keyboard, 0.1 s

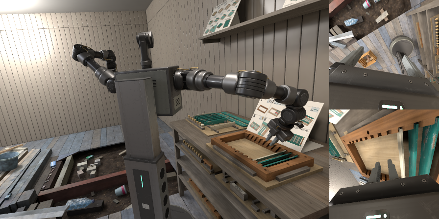R 506 447 900, -17 83 52, 25 55 -80, 21. L -449 162 1597, 0 100 0, 92 0 -39, 110. Base. Camera 560, -3 24 97, 99 11 0

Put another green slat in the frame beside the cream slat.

R> f2 w22 k1 z5
